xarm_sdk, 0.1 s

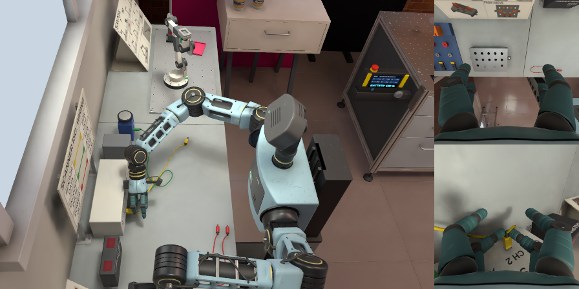R 522 -30 47, -6 56 -83, 0 83 56, 61, tips 19 -39 131, 19 38 131, -19 10 127, -19 -10 127. L 397 427 387, 0 0 -100, 0 -100 0, 112, tips 19 66 131, 19 -66 131, -19 -66 131, -19 66 131. Base. Camera 390 742 1358, -11 -64 -76, -99 6 9
right.set_servo_cartesian([522.2, -29.9, 47.1, 146.0, -2.9, -178.4])
right.set_gripper_position(461)
right.move_thumb(18.6, -38.6, 131.0)
right.move_index(18.6, 38.2, 131.0)
right.move_middle(-18.6, 9.6, 126.5)
right.move_ring(-18.6, -9.6, 127.2)
left.set_servo_cartesian([396.7, 427.3, 386.7, 179.9, 0.1, 0.0])
left.set_gripper_position(850)
left.move_thumb(18.6, 66.1, 131.1)
left.move_index(18.6, -66.1, 131.0)
left.move_middle(-18.6, -66.1, 131.0)
left.move_ring(-18.6, 66.1, 131.0)
base.move(0.0, 0.0, 0.0)

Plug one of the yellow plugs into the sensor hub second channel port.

right.set_servo_cartesian([531.1, -28.5, 48.7, 145.6, -2.3, -178.4])
right.move_index(18.6, 37.8, 130.5)
right.move_middle(-18.6, -5.9, 118.3)
right.move_ring(-18.6, 6.5, 118.5)
left.set_servo_cartesian([396.9, 427.4, 386.6, 179.9, 0.1, 0.0])
